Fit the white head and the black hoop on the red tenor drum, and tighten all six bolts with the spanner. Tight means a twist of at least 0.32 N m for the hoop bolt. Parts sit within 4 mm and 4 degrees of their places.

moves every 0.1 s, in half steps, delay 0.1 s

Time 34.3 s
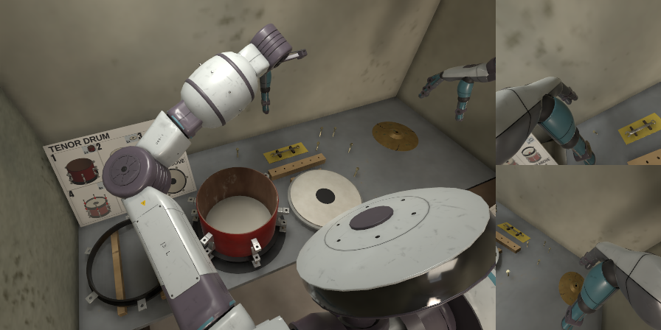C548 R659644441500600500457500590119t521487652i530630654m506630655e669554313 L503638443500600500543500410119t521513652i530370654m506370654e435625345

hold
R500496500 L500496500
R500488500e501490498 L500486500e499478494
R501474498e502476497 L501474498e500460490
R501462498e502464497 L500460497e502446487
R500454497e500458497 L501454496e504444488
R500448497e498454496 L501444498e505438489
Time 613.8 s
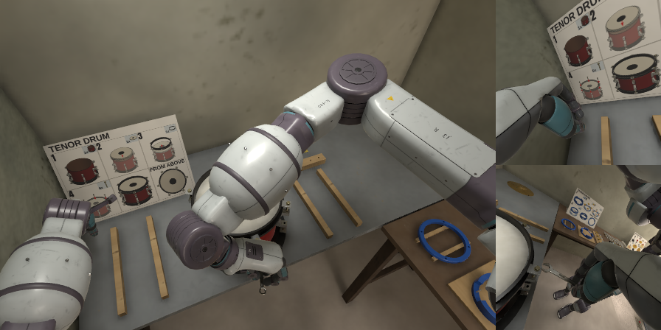C548 R505670307505600496600495503004t522544654i530568655m506570654e552588375 L374697352499600500577500436007t521455654i530429655m506428654e430621227

R503510499
hold
R500500500
hold
hold
R495500502499506502500
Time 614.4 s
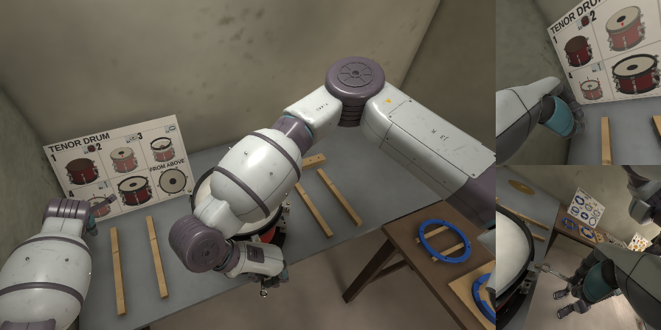C548 R506673307506600496600495504004t522544654i530568655m506570654e552589375 L374697352499600500577500436007t521455654i530429655m506428654e430621227

R492502503496514505500
R494502504
R497502505499504502500
R497500505
R497500505
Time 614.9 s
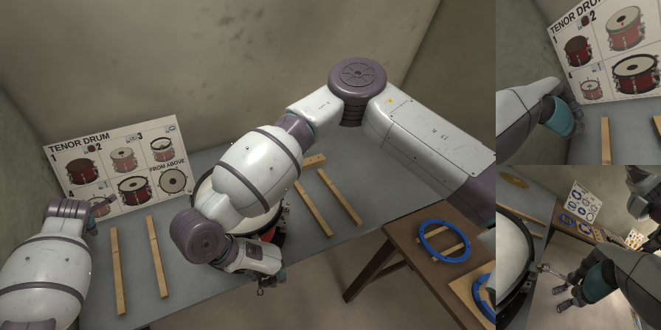C548 R505673308503600494600497498004t522544654i530568655m506570654e554591377 L374697352499600500577500436007t521455654i530429655m506428654e430621227

R497500507t501510497i499494498
R498500510
R497500512
R497502512
R498502510
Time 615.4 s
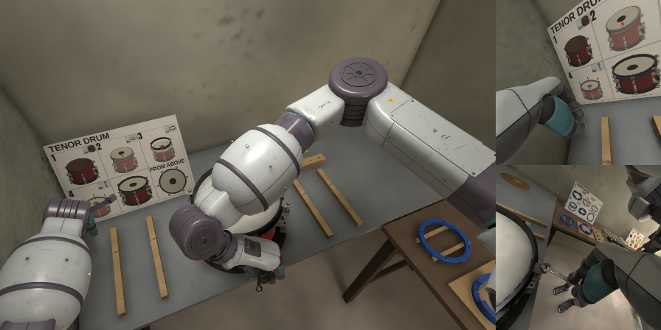C548 R504673310503600494600497498004t522544653i529569655m506570654e555591377 L374697352499600500577500436007t521455654i530429655m506428654e430621227

R498500508
hold
hold
hold
R491502500501512498500e494494495
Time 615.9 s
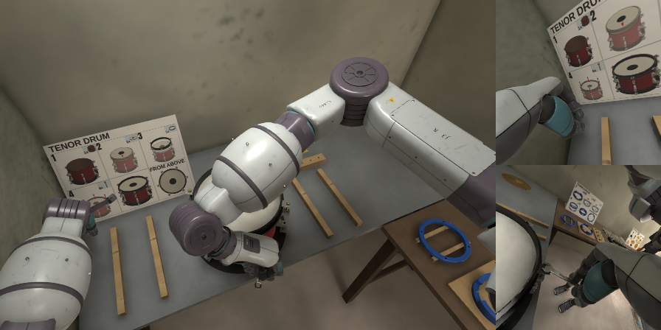C548 R503673312503600494600497498004t522544653i529569655m506570654e556591378 L374697352499600500577500436007t521455654i530429655m506428654e430621227

R480502500502522496500
R475500502502528496500
R479500503502528496500
R480500506499528497500
R479500508499528497500
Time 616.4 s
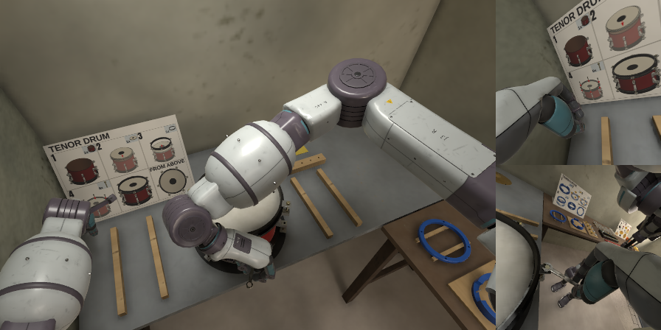C548 R500673312505600495598495483004t522545653i529569655m506570654e554591377 L374697352499600500577500436007t521455654i530429655m506428654e430621227

R479500508499528497500e506506505
R476500509498528499500e504498502
R478500510498528499500e510504507
R479500512498528499500e510506507
R481502513499528497500
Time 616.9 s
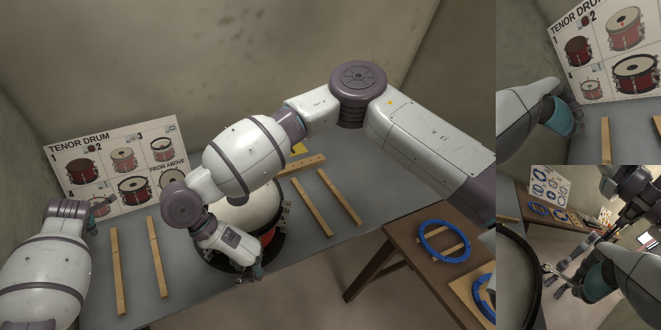C548 R494673313506600493590492456004t522546653i529570655m506571654e556593378 L374697352499600500577501436007t521455654i530429655m506428654e430621227

R478498514498526499500
R482500511498522499500
R487500509500516500500
hold
R494500504
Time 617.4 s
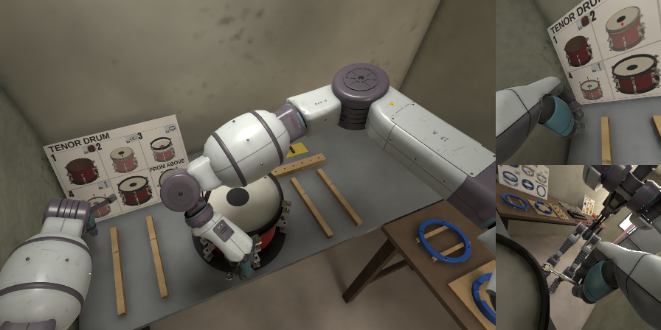C548 R490674316506599490578489439004t522546653i529570655m506572655e558595380 L374697352499600500577500436007t521455654i530429655m506428654e430621227

hold
R497500503
R497500503t500506498i500491497m500494498
R494500504500504500500
R493500506500508500500
R493500506e504494502
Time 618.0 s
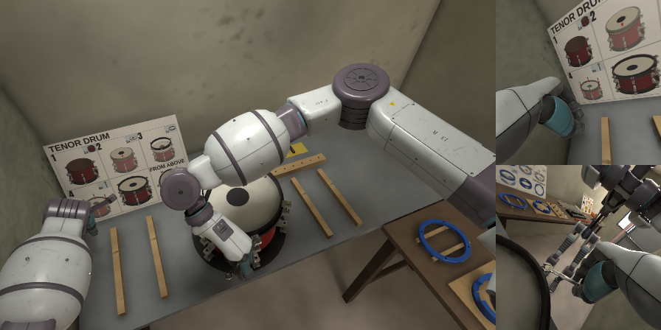C548 R490673316506599490577489437004t522547653i530571656m506572655e559596380 L374697352499600500577500436007t521455654i530429655m506428654e430621227

hold
hold
hold
R499500502501496503500
R503500497504490506500
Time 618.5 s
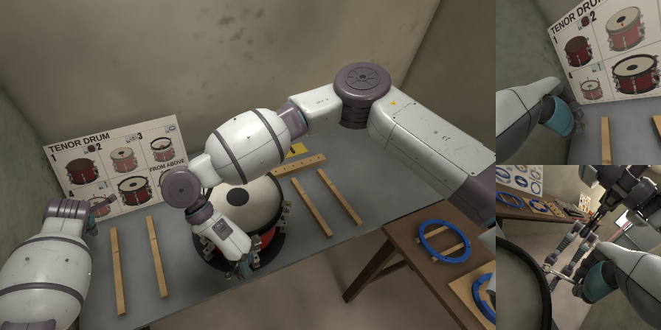C548 R490674316506599490576489436005t521547653i530571656m506573655e559595380 L374697352499600500577500436007t521455654i530429655m506428654e430621227

R510500493504480506500
R514498489505474504500
R510498487503482503500e488488492
R503498488
R498498490
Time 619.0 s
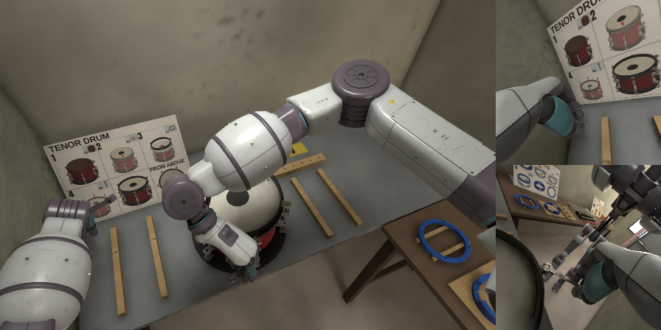C548 R492673314502600493585494447004t521545653i530569655m506570654e558593379 L374697352500600500577500436007t521455654i530429655m506428654e430621227

R497496488
R496492485
R495488482
R497482488
R500478496
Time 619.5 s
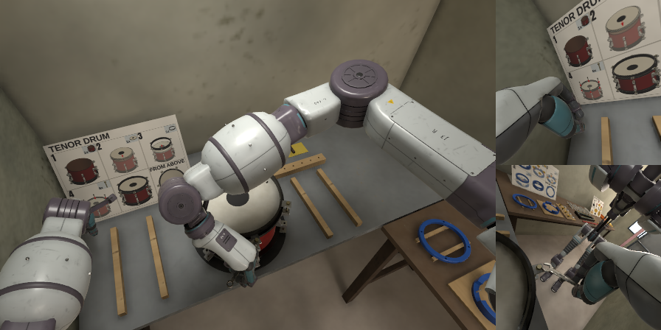C548 R491672310502600493585494447004t521545653i530569655m506570654e556592378 L374697352499600500577500436007t521455654i530429655m506428654e430621227

R502484501
Rt502509498m500497499
hold
hold
R498496499 L500498500
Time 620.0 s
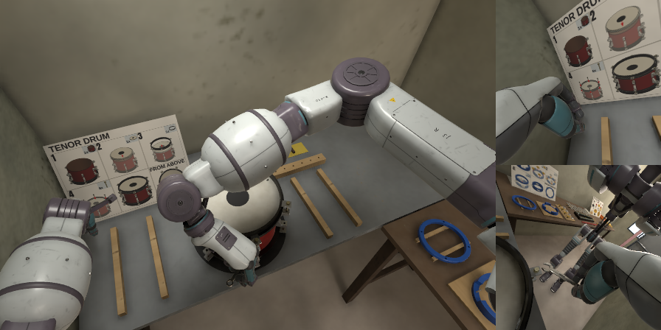C548 R491669310502600493585494447004t522544653i530569655m506570654e556591378 L374697352499600500577500436007t521455654i530429655m506428654e430621227

R498484499e507550503 L501480503e508520497
R498464499502498501500e517596501 L500456504502500501500e520530496
R501450503504500502500e520604490 L498438504e530526501
R501438503e516580474 L497428503501500503500e537512506
R502442501502500501500e513554467 L500436500501500503500e539504511
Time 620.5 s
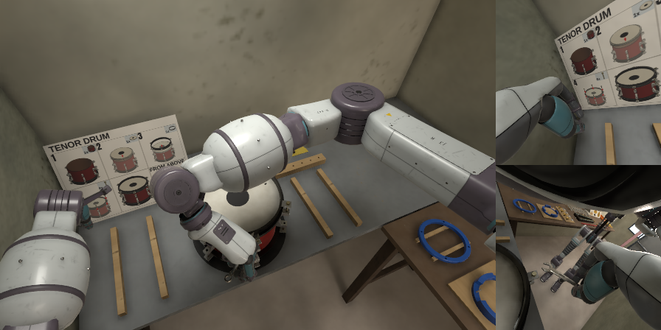C548 R491660310501600494585496448004t522544654i530569655m506570654e559605378 L373686353499600501577502436007t521455654i530429655m506428654e433625227

R500452500e511530463 L501450498e540494514
R498462499e510514460 L501462498500500500500e543486518
R498468499e510500459 L500470500e548488525
R501476498e514478465 L503486499498500499500e556492531
R503494499499500497500e515468472 L506512496496500498500e559500534
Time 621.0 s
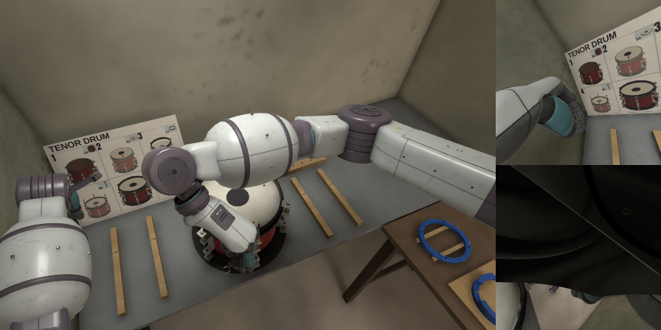C548 R491648310501600494585496448004t522544654i530569655m506570654e562612369 L373674353499600502577502436007t521455654i530429655m506428654e444623231

R503510499497500497500 L506530496496500498500e541514526
R501514498 L503528497e517518510
hold
hold
Rt500509498
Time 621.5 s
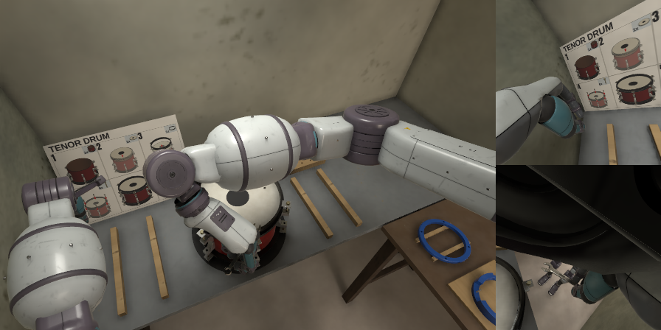C548 R491649310503600493585494448004t522544654i530569655m506570654e564610365 L374678352500600500577500436007t521455654i530429655m506428654e453625236

R508500502500506500500e509494509
R515502511502520501500e529490522
R519502525502536501500e551494533
R525506531500548500500e571506537
R530510534497554501500e583516539
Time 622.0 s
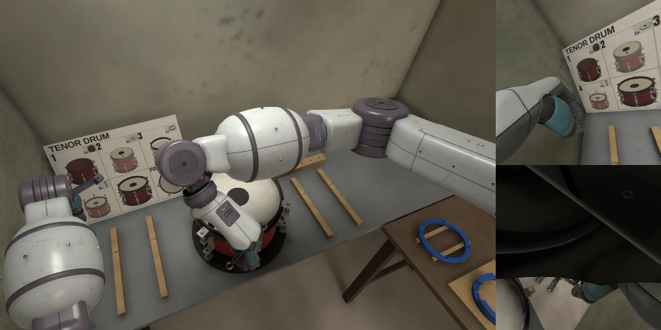C548 R494649313502600494574495433004t521544654i530569655m506570654e569607368 L374677352500600500577500436007t521455654i530429655m506428654e452624236

R534508536499556502500e592516539
R534506536500556500500e596510536
R533508533500558500500e598510532
R534510531499558502500e601512529
R533510533499556502500e603508526
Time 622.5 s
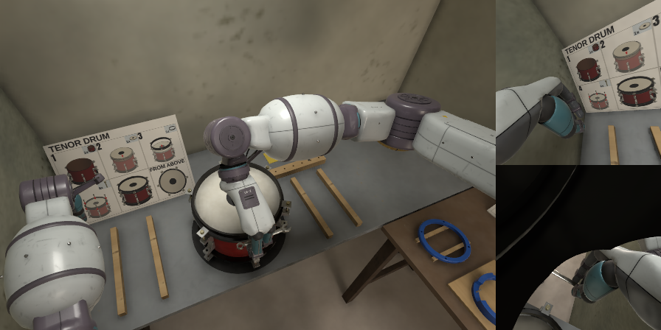C548 R502652321498600495533495406004t521544654i530569655m506570654e592611378 L374677352500600500577500436007t521455654i530429655m506428654e453624236

R532508535499556502500e603504521
R530508534499558502500e602502517
R533508533499558502500e604500513
R533510533499556502500e602498508
R531508532499556502500e599494504
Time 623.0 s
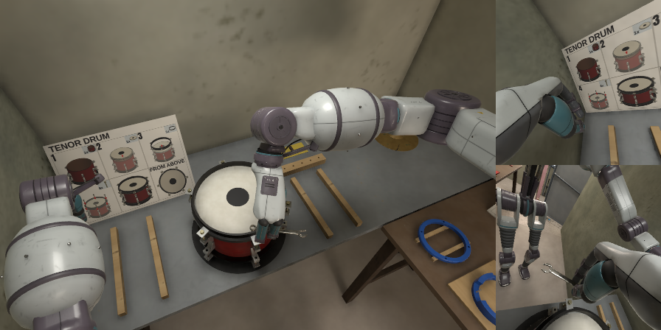C548 R510655330495600497482496402004t521544654i530569655m506570654e618612383 L374677352500600500577500436007t521455654i530429655m506428654e452625236

R531508532499556502500e598490502
R531510532500556500500
R531508532500558500500
R531508532499558502500
R531510532501556503500
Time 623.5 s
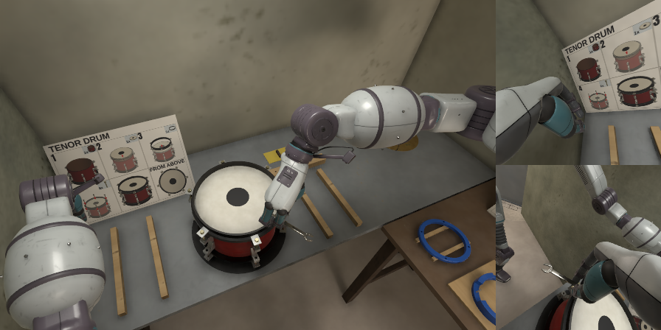C548 R518657339495600499436496423004t521544654i530569655m506570654e642609384 L374677352500600500577500436007t521455654i530429655m506428654e452625236

R531510532502556501500
R531510532502556501500
R531510532500556500500
R531510532499556502500e560482486
R530510534502556501500e552484487
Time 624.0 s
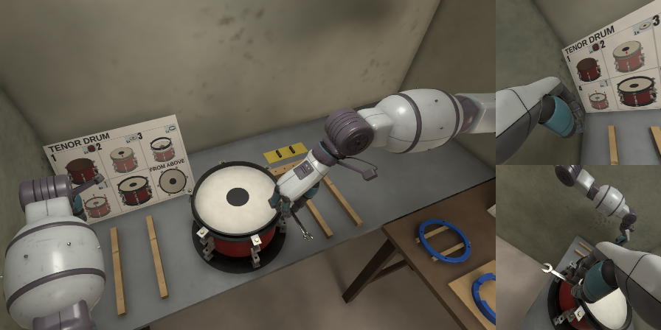C548 R526660347496600502407497464004t521544654i530569655m506570654e661605381 L374677352500600500577500436007t521455654i530429655m506428654e452624236

R530510534502556501500
R530510531502556501500
R530510531500558500500t500510497
R529510533501558498500
R529510533503556499500
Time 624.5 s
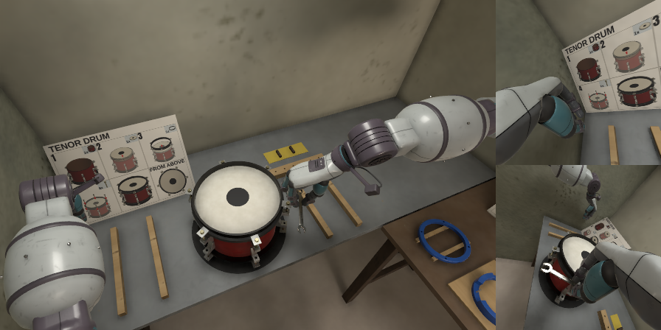C548 R533663356497600504401496515004t521544654i530569655m506570654e672604377 L374677352500600500577500436007t521455654i530429655m506428654e452625236

R529510533503556499500
R530512534503556499500
R531512532501556498500e496508498
R531512532501558498500e490510502
R529510533501558498500
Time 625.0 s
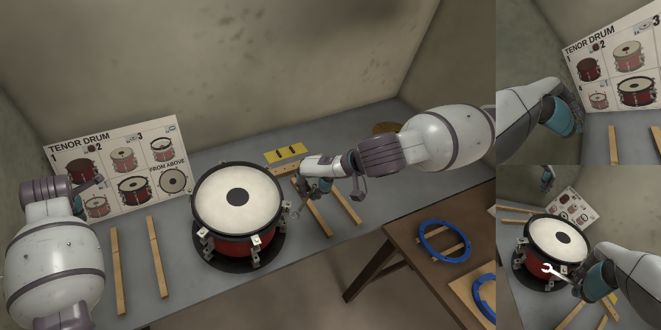C548 R541665365499600504421497561004t521544654i530569655m506570654e675606375 L374677352500600500577500436007t521455654i530429655m506428654e452625236

R529512533502556496500
R528510531502552496500
R523512526502544496500
R518518519502532496500
R512524512502520496500
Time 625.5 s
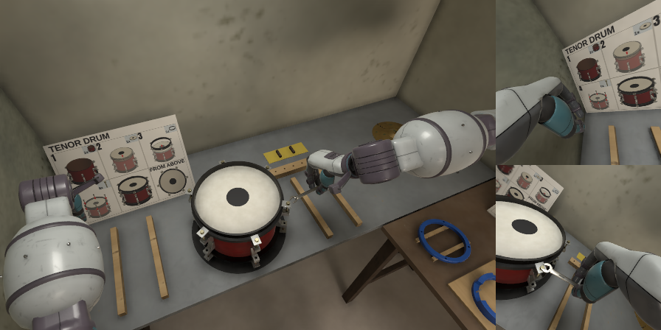C548 R548668373502600504456497590004t521544654i530569655m506570654e672610376 L374677352500600500577500436007t521455654i530429655m506428654e452625236

R506524505501510498500
R502518501
R500508500
hold
hold
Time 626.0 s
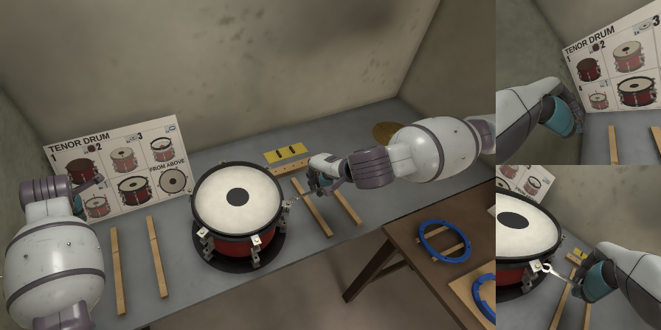C548 R549673374503600504462497592004t521544654i530569655m506570654e671613375 L374677352500600500577500436007t521455654i530429655m506428654e452625236

R523500517
R546502534
R556514550496502498500e562454485
R553530558494502499500
R543546564492500498500
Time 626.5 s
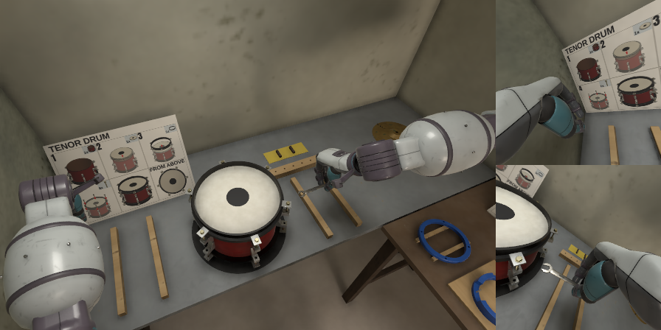C548 R558674381504600503463499593004t521544654i530569655m506570654e679607373 L374676352500600500577500436007t521455654i530429655m506428654e452625236

R535560563490500498500
R530564564490500498500
R527564561492502498500t501510497
R523572550495502497500
R517578539496500498500
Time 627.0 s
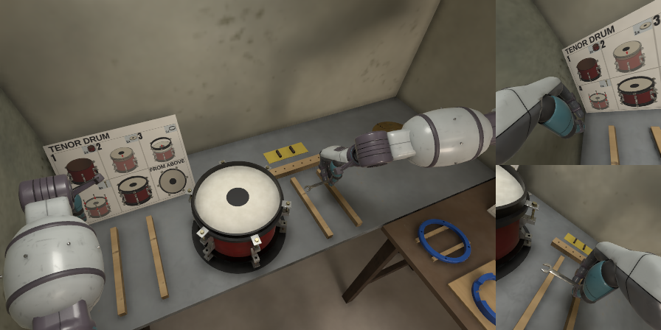C548 R566689396506600495463507593004t521544654i530569655m506570654e685604371 L374677352500600500577500436007t521455654i530429655m506428654e452624236

R510574527
R505560518
R502546510e493512501
R500536504
R499532502
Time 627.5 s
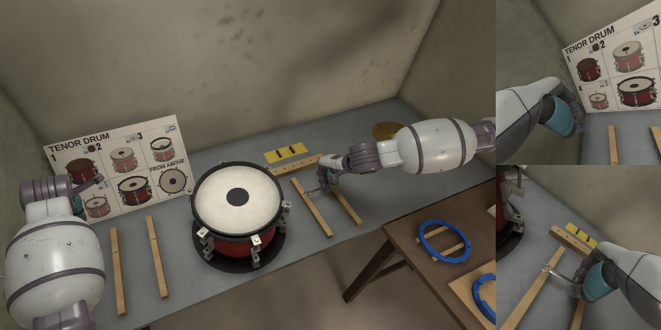C548 R569707403507599493463509592004t521545654i530569655m506570654e683609370 L374677352500600500577500436007t521455654i530429655m506428654e452624236

R498530499
R500524500
R500516500
R500508500
R500506500t501508497i500495498m500498499
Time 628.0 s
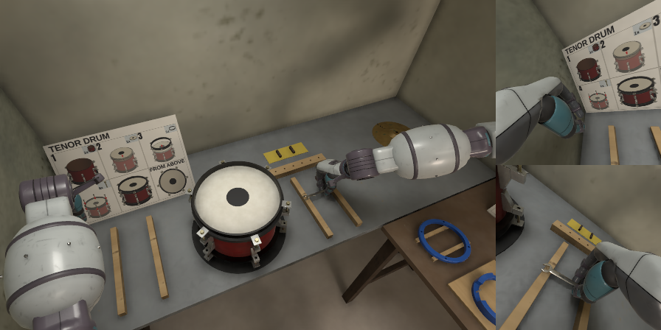C548 R568713403507600493463509592004t521545654i530569655m506570654e682612370 L374677352500600500577500436007t521455654i530429655m506428654e452624236

Rt500503500i500498500m500499500
Rt500499500i500501500m500501500
hold
Rt500499500i500501500m500501500
Ri500501500m500501500
Rt500497500i500503500m500503500
Rt500496500i500505500m500505500
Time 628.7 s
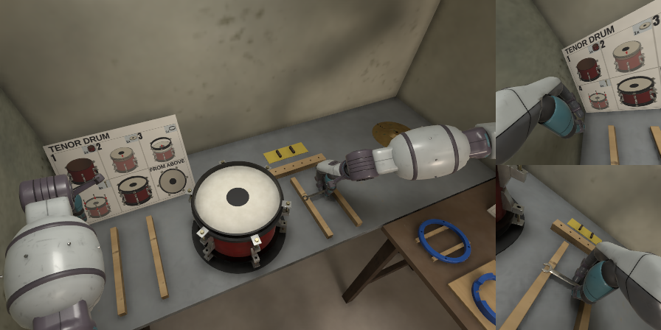C548 R568713403507600493463509592008t521542654i530571655m506571655e682613370 L374677352500600500577500436007t521455654i530429655m506428654e452624236

Rt500498500m500504500
Rt500500499i500503500m500502500
hold
hold
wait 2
Re498492504
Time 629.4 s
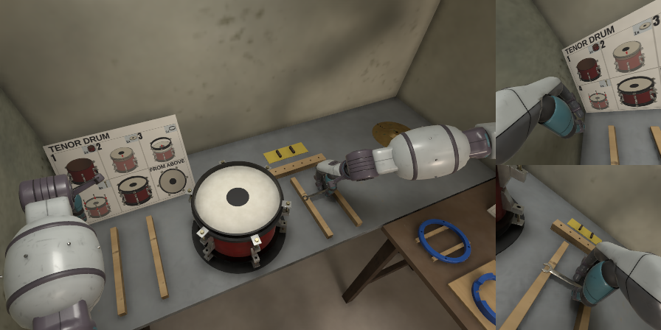C548 R568713403507600493463509592015t521541653i530576655m505576655e682613370 L374677352500600500577500436007t521455654i530429655m506428654e452624236

R498500499e494482508
Re492476512
Re492476512
Re492476512
Re490476511
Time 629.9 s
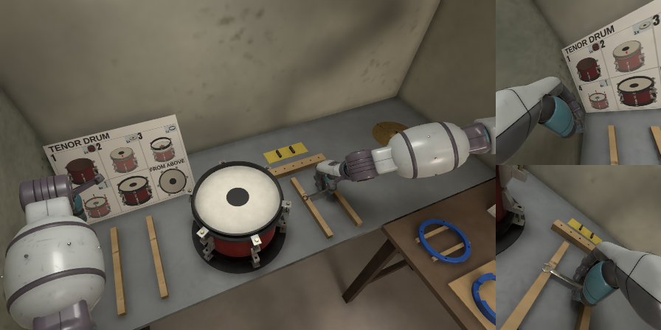C548 R568714403507600493463509592015t521541653i530576655m505576655e680609372 L374677352500600500577500436007t521455654i530429655m506428654e452624236

Re490476511
Re490476511
Re490476511
Re489476510
Re489476510
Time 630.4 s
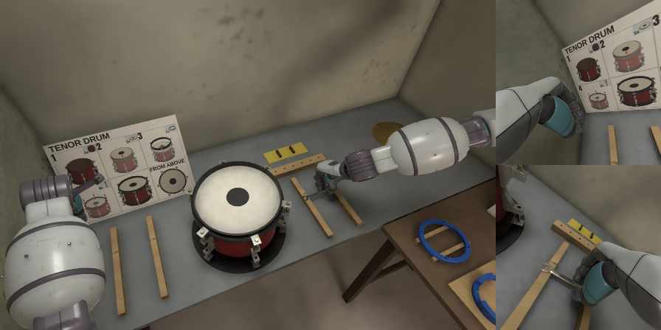C548 R568713403507600494463509592015t521541653i530576655m505576655e677603375 L374677352500600500577500436007t521455654i530429655m506428654e452624236

Re489476510
Re489476510
R500498500e486474511
Re486474511
Re484476510
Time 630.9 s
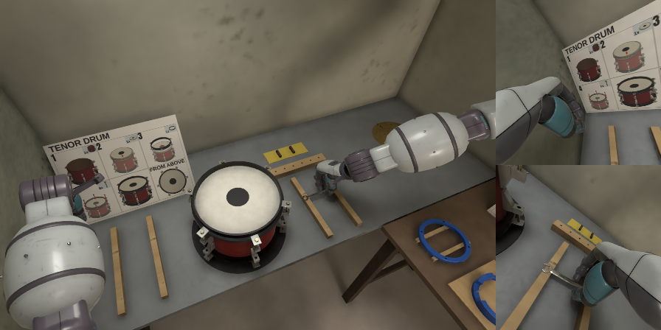C548 R568713403507600493463509592015t521541653i530576655m505576655e674597378 L374677352500600500577500436007t521455654i530429655m506428654e452624236

Re482474509
Re482472509
Re480474510
Re480474510
Re480472510
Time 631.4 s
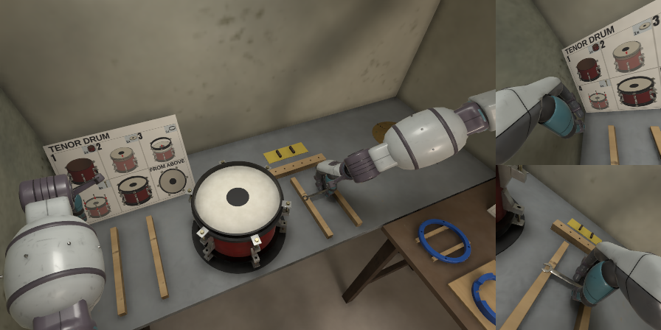C548 R568713403507600493463509592015t521541653i530576655m505576655e669590380 L374677352500600500577500436007t521455654i530429655m506428654e453624236

Re475470511
Re478474510
hold
hold
hold
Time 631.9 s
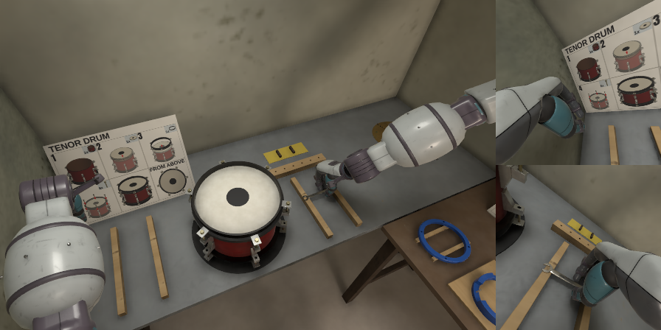C548 R568713403507600493463509592015t521541653i530576655m505576655e665584382 L374677352500600500577500436007t521455654i530429655m506428654e452625236

hold
hold
R499502497512498503500
R497502492523496506500e519534491
R497502488528494506500e523544489
R497500492523496506500e520540490
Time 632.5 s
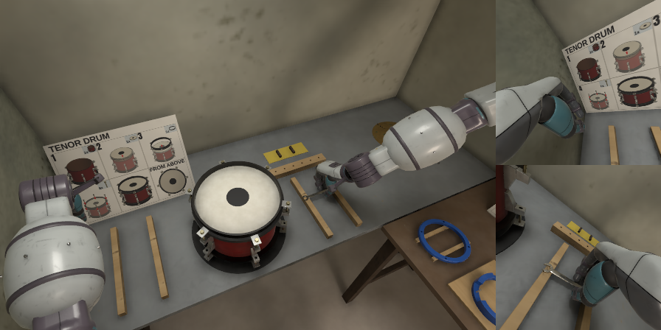C548 R568713402505600501462501592015t521540653i530576655m505576655e666587382 L374677352500600500577500436007t521455654i530429655m506428654e452625236

R497498497514498504500
R501502498
hold
hold
hold
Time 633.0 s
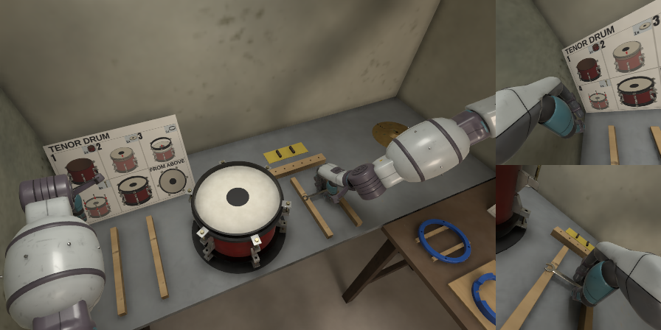C548 R567713402502599512460490591015t521540653i530576655m505576655e668592381 L374677352500600500577500436007t521455654i530429655m506428654e452625236

hold
Rt500502500i500496499m500498500
Rt500505500i500493499m500495500
R500502500m500495500e509510495
Rt500504500i500495500m500494500
Rt500499500i500501500m500494500
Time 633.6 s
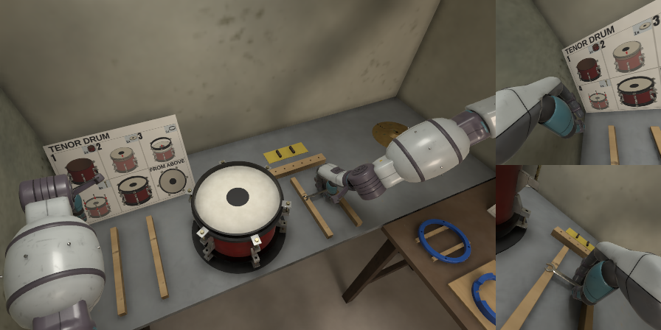C548 R567713402502599512460490591007t521543653i530571655m505572655e669593380 L374677352500600500577500436007t521455654i530429655m506428654e452624236

Rt501502499i500499499m500499499
Rt501506498i500497499
Rt501511497i500495498m501500498
Rt501509498
Rm500497499
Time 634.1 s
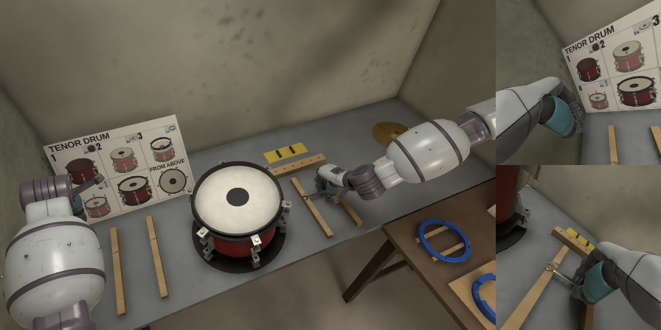C548 R567714402502599512460490591006t521544653i530570654m505570654e669593380 L374677352500600500577500436007t521455654i530429655m506428654e452624236

Rm500497499
hold
Ri499495499
hold
hold
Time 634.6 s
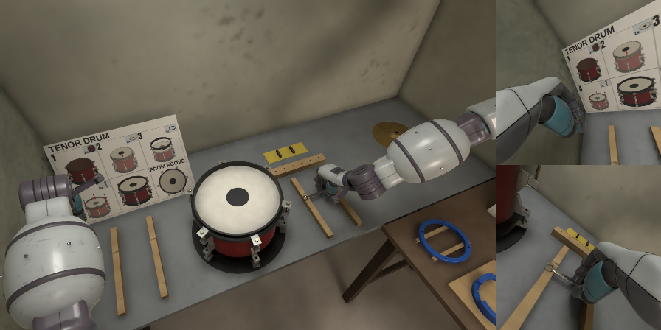C548 R567714402502599512460490591005t521545653i530570654m506570654e669593380 L374677352500600500577500436007t521455654i530429655m506428654e452624236

R499474497
R498448495
R492430483
R488424470e515474496
R480418458498500499500e509472500
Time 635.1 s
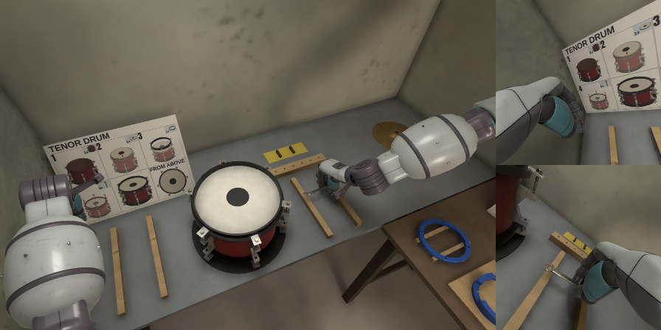C548 R567705400502599512460490591005t521545653i529570655m506570654e673590379 L374677352500600500577500436007t521455654i530429655m506428654e452624236

R476412451e504474500
R472414447496502498500
R468414445
R464428444
R460442444499500497500
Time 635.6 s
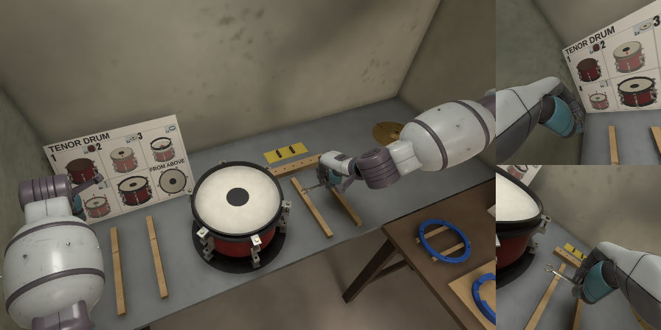C548 R561685389502599511461491592005t521545653i529570655m506570654e674584379 L374676352500600500577500436007t521455654i530429655m506428654e452624236

R457454449e447484519
R460464457e448484518
R469480468e456490515
R478496476
R483506483
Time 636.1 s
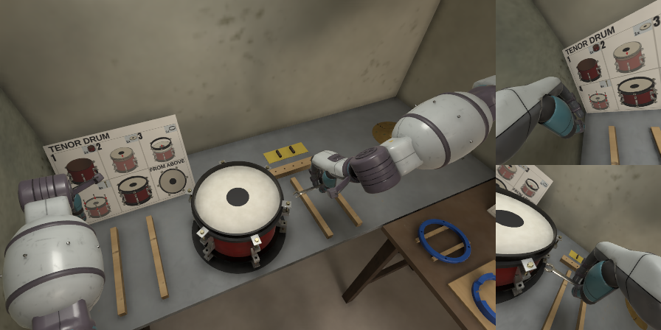C548 R551671376503599511461491592005t521545653i529570655m506570654e663581383 L374677352500600500577500436007t521455654i530429655m506428654e453624236

R487506490t500507498i500494498
R492506494
R496504498
hold
hold
